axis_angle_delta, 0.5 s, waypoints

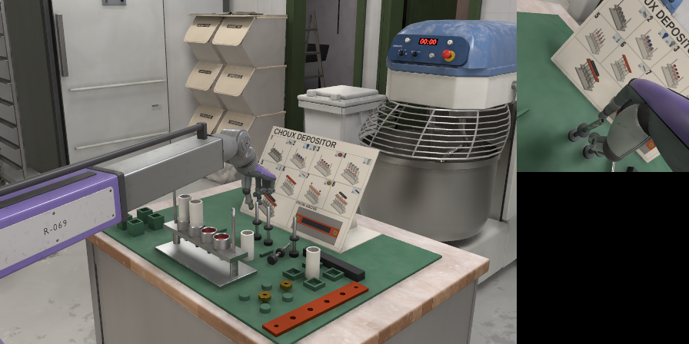R 911 255 1023, 0 0 -100, 98 20 0, 8, tips 15 28 122, 15 67 123, 6 36 86, -9 32 77, -18 32 68. Base. Camera -36 -784 1550, 65 70 -30, 74 -68 0

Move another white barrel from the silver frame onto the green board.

position: 0.0 0.0 3.1; gripper: 0.9; thumb: 0.0 0.0 0.0; index: 0.0 0.0 0.0; middle: 0.0 0.0 0.0; ring: 0.0 0.0 0.1; little: 0.0 0.1 0.2
base: 0.0 0.0 0.0
